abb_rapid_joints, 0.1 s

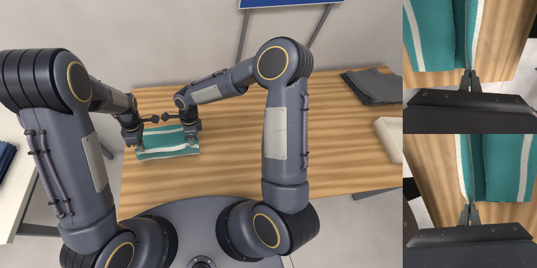R joints -13 52 15 96 -30 57 -40, 411 -20 123, -21 0 -98, 98 -3 -21, 4. L joints -26 44 -32 105 2 48 -91, 412 187 122, -20 1 -98, -98 3 20, 4. Torso joints 579. Base. Head -8 58. Camera 41 -9 778, 52 -7 -85, -14 -99 0
T_ROB_R: MoveAbsJ [-13.4,52.3,14.7,96.1,-29.6,56.7,-39.8], vmax, fine, tool0;
T_ROB_R: g_MoveTo 4.0;
T_ROB_L: MoveAbsJ [-26.3,44.2,-31.8,105.1,2.1,47.8,-91.4], vmax, fine, tool0;
T_ROB_L: g_MoveTo 4.0;
Set_torso [579.1];
Set_base [0.0,0.0,0.0];
Set_head [-8.0,58.0];

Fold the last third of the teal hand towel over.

T_ROB_R: MoveAbsJ [-11.6,55.3,15.4,88.7,-27.9,62.4,-44.0], vmax, fine, tool0;
T_ROB_R: g_MoveTo 0.0;
T_ROB_L: MoveAbsJ [-24.0,47.3,-30.5,97.5,2.6,54.5,-91.8], vmax, fine, tool0;
T_ROB_L: g_MoveTo 0.0;
